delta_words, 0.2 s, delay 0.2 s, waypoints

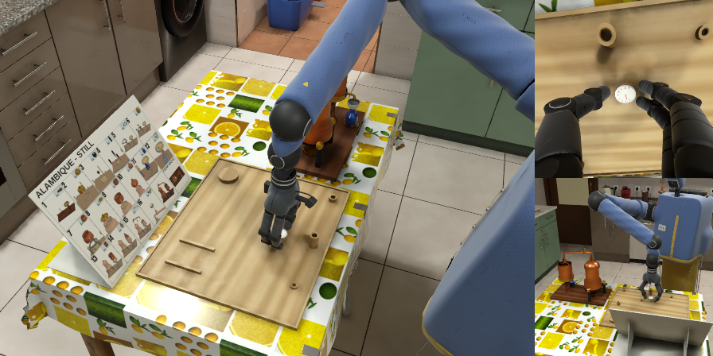R 40 1007 902, 0 100 0, -51 0 -86, 44, tips 0 -34 177, 15 33 178, -15 32 178. Base. Camera 1046, 0 67 74, 100 0 0

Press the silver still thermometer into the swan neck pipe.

R down 2 near 1 close 8t500504500i500495500m500495500 B501500500
